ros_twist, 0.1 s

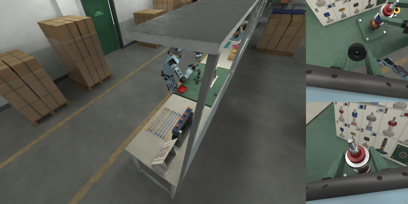R 499 -35 996, 77 34 -54, 41 -91 0, 56. L 461 156 1084, 31 -38 -87, -77 -64 0, 38. Base. Camera 442 -2267 2272, -28 67 -69, 94 32 -7

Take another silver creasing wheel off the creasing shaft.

right_twist: {linear: {x: 0.003, y: 0.002, z: 0.057}, angular: {x: 0.00, y: 0.00, z: 0.00}}
right_gripper: {position: 0.046}
left_twist: {linear: {x: 0.000, y: 0.000, z: 0.000}, angular: {x: 0.00, y: 0.00, z: 0.00}}
left_gripper: {position: 0.033}
cmd_vel: {linear: {x: 0.000, y: 0.000}, angular: {z: 0.00}}
